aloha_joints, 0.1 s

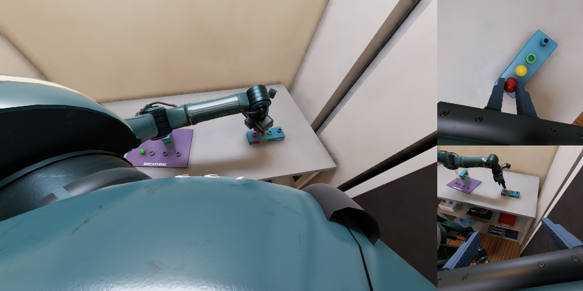R joints -18 49 73 133 -58 102 -38, 254 -339 389, 48 66 -58, 87 -44 22, 110. L joints 44 27 -55 92 -145 85 27, 534 130 80, 35 -2 -94, -36 -93 -12, 21. Torso joints 459. Base. Head 32 56. Camera 90 38 575, 48 30 -82, 52 -85 0
[0.774, 0.463, -0.966, 1.614, -2.528, 1.483, 0.470, 0.19, -0.322, 0.859, 1.268, 2.326, -1.009, 1.779, -0.666, 1.00, 0.459, 0.000, 0.000, 0.000, 0.552, 0.970]

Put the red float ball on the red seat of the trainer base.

[0.761, 0.456, -0.976, 1.586, -2.541, 1.451, 0.465, 0.10, -0.322, 0.859, 1.268, 2.326, -1.009, 1.778, -0.666, 1.00, 0.459, 0.000, 0.000, 0.000, 0.550, 0.969]
